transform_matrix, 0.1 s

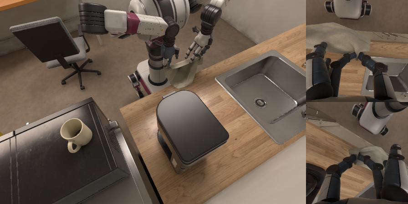R 342 -93 1060, 0 1 -100, -56 83 0, 0, tips 0 -10 145, 23 87 141, 0 7 147, -23 78 145. L 371 108 1067, 0 -1 -100, 1 100 -1, 0, tips 0 10 145, 23 -78 145, 0 -7 147, -23 -78 145. Camera 886 -437 1723, -47 20 -86, 46 88 -5
right matrix: -0.826 -0.564 0.002 0.342 -0.564 0.826 0.006 -0.093 -0.005 0.004 -1.000 1.060; gripper: 0.000; thumb: 0.000 -0.010 0.145; index: 0.023 0.087 0.141; middle: 0.000 0.007 0.147; ring: -0.023 0.078 0.145
left matrix: -1.000 0.012 0.004 0.371 0.012 1.000 -0.012 0.108 -0.005 -0.012 -1.000 1.067; gripper: 0.000; thumb: 0.000 0.010 0.145; index: 0.023 -0.078 0.145; middle: 0.000 -0.007 0.147; ring: -0.023 -0.078 0.145

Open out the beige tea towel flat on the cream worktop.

right matrix: -0.822 -0.570 0.002 0.341 -0.570 0.822 0.004 -0.096 -0.004 0.002 -1.000 1.029; thumb: 0.000 0.006 0.137; index: 0.023 0.089 0.140; middle: 0.000 -0.018 0.133
left matrix: -1.000 0.005 -0.002 0.369 0.005 1.000 -0.015 0.106 0.002 -0.015 -1.000 1.036; thumb: 0.000 -0.006 0.137; middle: 0.000 0.018 0.133
